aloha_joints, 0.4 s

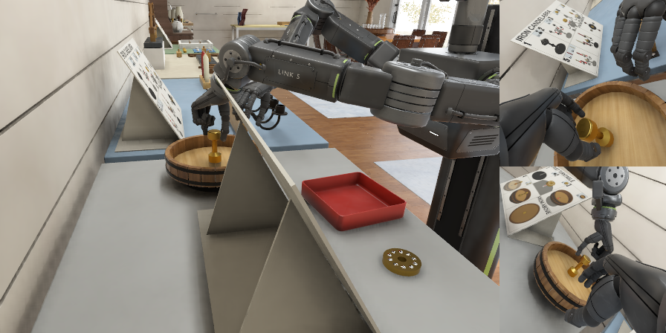R joints -47 138 44 116 59 -18 63, 549 -89 107, 27 21 -94, 74 58 34, 44, tips 13 11 105, 18 67 106, 4 67 105, -11 68 102, -23 70 92. L joints 98 13 -88 54 103 -62 -15, 657 -7 108, 0 0 -100, -57 82 0, 28, tips 13 -11 105, 13 -68 106, 5 -36 62, -8 -34 55, -18 -33 50. Torso joints 538. Base. Camera 758 753 366, -22 -89 -41, -97 23 1
[1.714, 0.223, -1.529, 0.941, 1.796, -1.081, -0.263, 0.35, 0.013, -0.011, 0.105, 0.013, -0.068, 0.106, 0.005, -0.036, 0.062, -0.008, -0.034, 0.055, -0.018, -0.033, 0.050, -0.815, 2.406, 0.773, 2.021, 1.029, -0.321, 1.104, 0.54, 0.013, 0.011, 0.105, 0.018, 0.067, 0.106, 0.004, 0.067, 0.105, -0.011, 0.068, 0.102, -0.023, 0.070, 0.092, 0.538, 0.000, 0.000, 0.000]

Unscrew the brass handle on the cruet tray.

[1.714, 0.222, -1.528, 0.939, 1.796, -1.082, -0.264, 0.26, 0.013, -0.016, 0.105, 0.012, -0.064, 0.106, 0.005, -0.036, 0.062, -0.008, -0.034, 0.055, -0.018, -0.033, 0.050, -0.815, 2.406, 0.773, 2.021, 1.029, -0.321, 1.104, 0.54, 0.012, 0.011, 0.105, 0.018, 0.068, 0.105, 0.004, 0.068, 0.105, -0.010, 0.067, 0.102, -0.023, 0.070, 0.092, 0.538, 0.000, 0.000, 0.000]
